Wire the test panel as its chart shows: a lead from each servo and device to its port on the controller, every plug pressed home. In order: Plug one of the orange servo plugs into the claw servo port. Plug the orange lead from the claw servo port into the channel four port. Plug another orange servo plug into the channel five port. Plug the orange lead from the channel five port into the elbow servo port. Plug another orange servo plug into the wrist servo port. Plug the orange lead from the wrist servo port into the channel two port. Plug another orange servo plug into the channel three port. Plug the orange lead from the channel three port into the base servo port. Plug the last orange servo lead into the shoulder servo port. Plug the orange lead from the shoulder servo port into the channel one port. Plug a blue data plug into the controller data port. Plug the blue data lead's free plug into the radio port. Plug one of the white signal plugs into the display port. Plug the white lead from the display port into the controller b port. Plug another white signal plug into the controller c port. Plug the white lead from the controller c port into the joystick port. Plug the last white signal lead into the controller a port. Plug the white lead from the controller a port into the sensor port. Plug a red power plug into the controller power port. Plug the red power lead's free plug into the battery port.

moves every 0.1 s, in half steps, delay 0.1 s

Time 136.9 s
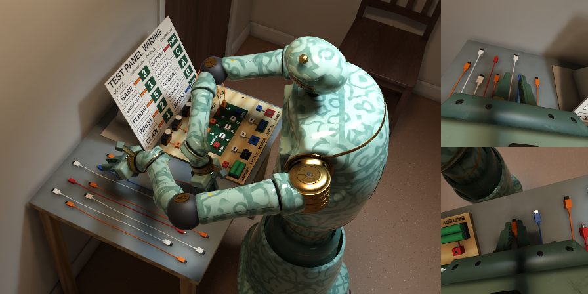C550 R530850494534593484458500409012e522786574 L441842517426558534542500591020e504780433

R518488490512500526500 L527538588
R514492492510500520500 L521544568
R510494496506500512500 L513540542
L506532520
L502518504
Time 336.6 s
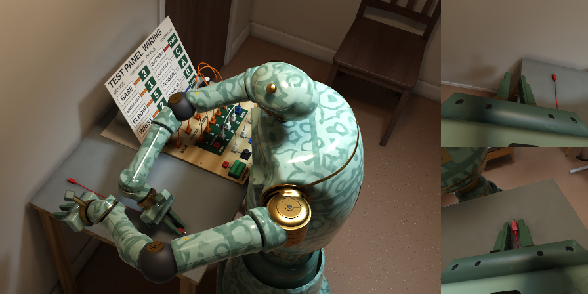C550 R503856465572560465457500410019e497799544 L413836464426558534542500591019e491771393

hold
hold
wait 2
R502500500504498506500 L502498504
R504494498508500514500 L504498508
R510486496512500526500 L508498514
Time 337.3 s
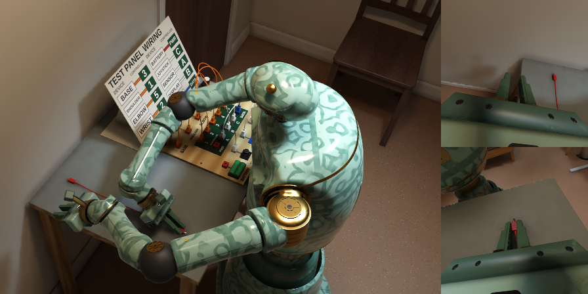C550 R503856465571562467458500409011e497798544 L413836465426558534542500591019e491771393

R512480494513500538500 L512500522
R514478492513502542500 L515506540e492506528
R516478492511502542500 L519512558e489512540
R520482494509502540500 L523520578e489524556
R522484494507504538500 L527528592e489534570
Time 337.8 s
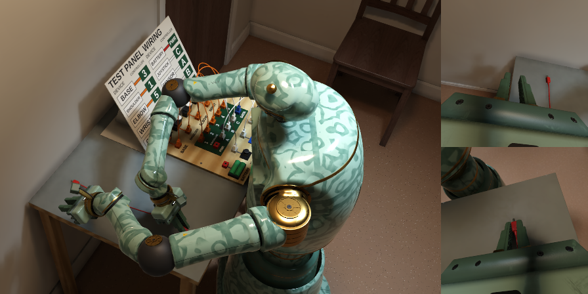C550 R506852464547585475457497410011e492786547 L416838473426558534542500591019e489773399

R522486492507502534500 L529530600500502502500e491536580
R520486492510502532500 L528534602
R518488494510502526500 L525538588
R516490496510500520500 L521544570
R510494498508500512500 L513540542
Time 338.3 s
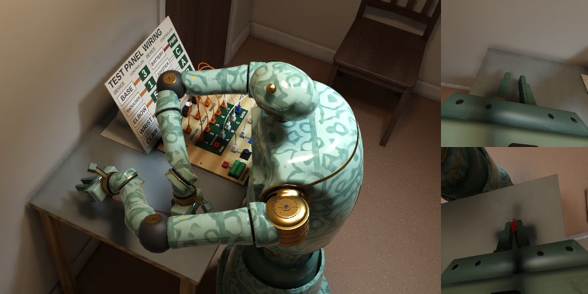C550 R512849463518597482456491410011e489774540 L423847498426558535542500591019e488783419

R504498498 L506532520
L502518506
hold
hold
hold
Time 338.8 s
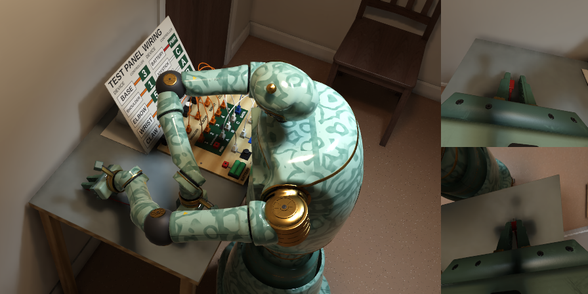C550 R513848462512598486457492410011e489771536 L425854504426558534542500591019e490788426

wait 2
L506500494500490500500
L510504490500480500500
L510506494500484500500
L504506500
L500508500
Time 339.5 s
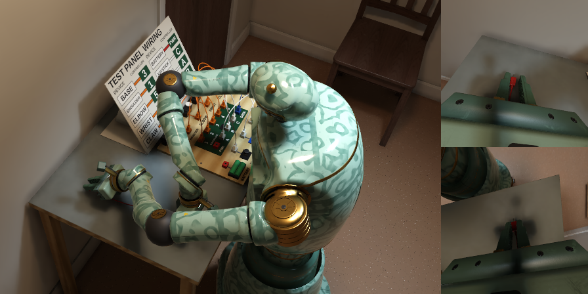C550 R513848462513598486457492410011e489771537 L426855503423558527534500594019e491790427

L500512500
L502512500
L502512500
L502510500
L500508500
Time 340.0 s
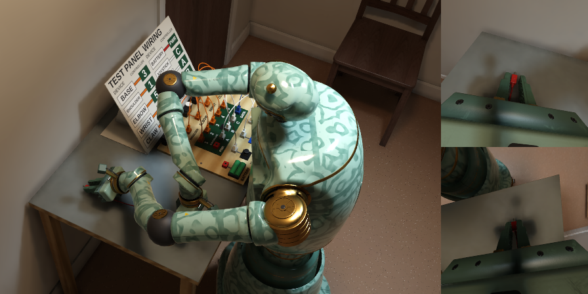C550 R513848462513598486457492410011e489771537 L426858503423558527533500594019e492792428

hold
L500502500
hold
L500502500500500500481
hold
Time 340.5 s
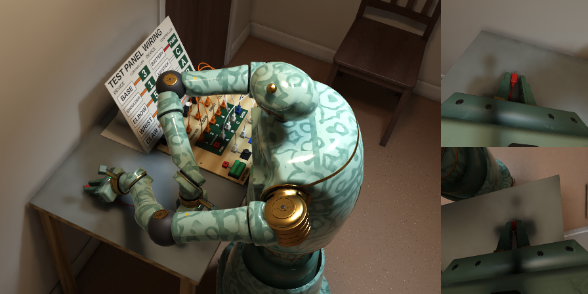C550 R513848462513598486457492410011e489771536 L426859503423558527533500594019e492793428

hold
hold
hold
hold
R498488510502500502500 L504488492
R496474522 L510474480502498498500
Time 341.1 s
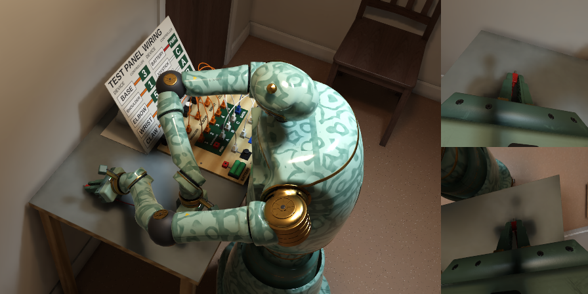C550 R513848462512598486457492410011e489771537 L426859503423557527533500594011e492793428

R489456540506500504500 L515450462510492492500
R485446556510500508500 L515436442520482486500
R479442568512500510500 L509430420532472480500e495466404
R477444574514500510500 L501434406544462477500e506470396
R475446576516500510500 L497436400550456475500
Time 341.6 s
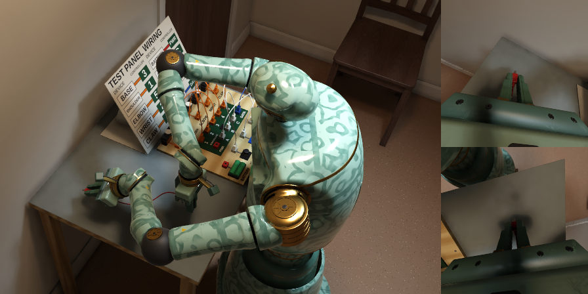C550 R509836476506600492457495410011e489759545 L429844488425561526517480596011e490787411

R473448578516498512500 L495436400552452473500
R469450572516496512500 L499438410554448473500
R463454561516496514500 L505440426556444475500
R453458545516492516500 L515446448560436477500
R444460533516486518500 L522450468564428477500
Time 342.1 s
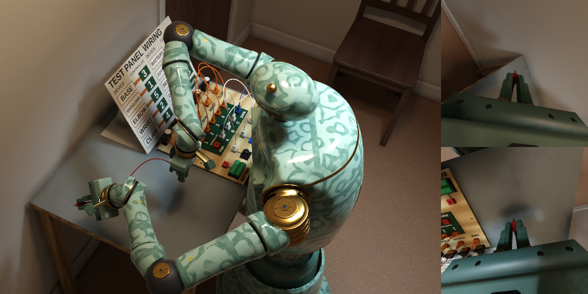C550 R500823494494600505460502408011e493742557 L429828465429567523465438571011e495782388

R438462525516484518500e510474506 L528454484566424479500e508510492
R436462521514482520500 L530454490568422481500e504510500
R438462519510482522500 L530456492570422483500e502514504
R438462519508482524500 L532456492570422483500
R438462519506482526500 L532456492570422485500
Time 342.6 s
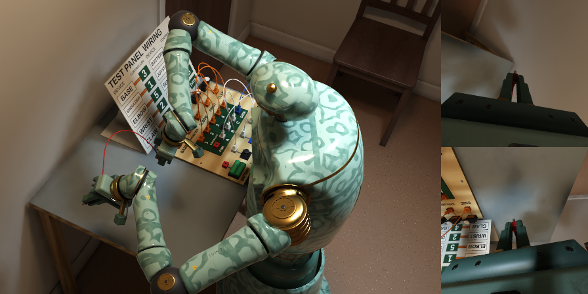C550 R484813500475596513474507404011e496735560 L436816461429568515430430487011e498786385

R436462521504482526500 L530454492570420487500
R438464519500482526500 L530454492568420489500
R438464519498482524500 L530454492568420491500e492500520
R442466519498482524500 L530458494566424493500e490494518
R448468517496484522500 L526462494560432495500
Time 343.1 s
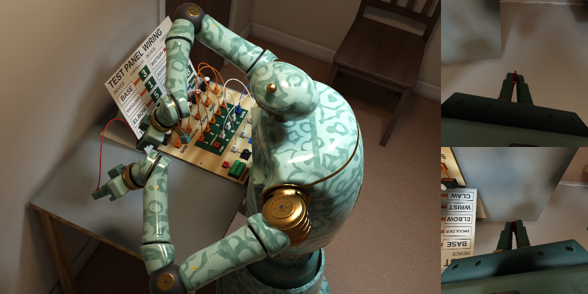C550 R467803505452588508489503401011e500735569 L444804459429570506464471411011e497788388

R462476513496488518500 L520470494544448497500
R474484510498492512500 L514480498528464498500
R488492504 L506490498514482500500
L502496500
hold
